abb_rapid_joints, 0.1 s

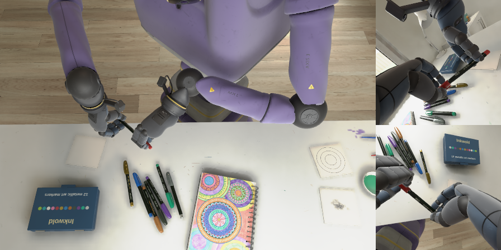R joints 77 -5 -96 55 -99 78 -120, 461 53 866, -65 -2 -76, 76 3 -65, 5, tips 17 28 106, 26 49 107, 7 49 107. L joints 23 36 -58 121 -18 -73 72, 450 152 866, 35 -2 -94, -94 -5 -35, 8, tips 17 -27 106, 26 -51 106, 7 -51 106. Torso joints 380. Camera 630 484 1588, -36 -34 -87, -70 72 0
T_ROB_R: MoveAbsJ [77.3,-5.2,-96.2,55.0,-98.9,78.0,-120.1], vmax, fine, tool0;
T_ROB_R: g_MoveTo 5.3;
T_ROB_R: Set_thumb [17.0,28.3,106.2];
T_ROB_R: Set_index [26.3,49.1,106.9];
T_ROB_R: Set_middle [7.2,49.1,106.9];
T_ROB_L: MoveAbsJ [22.9,36.0,-57.6,120.5,-17.9,-72.8,71.5], vmax, fine, tool0;
T_ROB_L: g_MoveTo 8.3;
T_ROB_L: Set_thumb [17.3,-26.9,105.8];
T_ROB_L: Set_index [26.3,-50.8,106.2];
T_ROB_L: Set_middle [7.2,-50.8,106.2];
Set_torso [379.9];

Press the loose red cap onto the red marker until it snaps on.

T_ROB_R: g_MoveTo 0.0;
T_ROB_R: Set_thumb [18.0,37.3,103.8];
T_ROB_R: Set_index [26.3,43.0,104.4];
T_ROB_R: Set_middle [7.2,44.5,104.6];
T_ROB_L: g_MoveTo 17.4;
T_ROB_L: Set_thumb [17.3,-21.9,105.8];
T_ROB_L: Set_index [26.3,-56.8,106.2];
T_ROB_L: Set_middle [7.2,-56.8,106.2];
